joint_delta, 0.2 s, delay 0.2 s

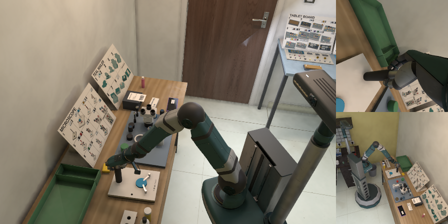R joints 41 30 119 -11 -32, 469 -363 137, -9 -35 -93, 96 -27 1, 30, tips 15 24 124, 24 69 125, 6 69 125. Torso joints 660. Base. Camera 571 571 1321, -27 -70 -66, -94 33 4

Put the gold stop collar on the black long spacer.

R501408490601499519t500491500i500509500m500510500 B500500500
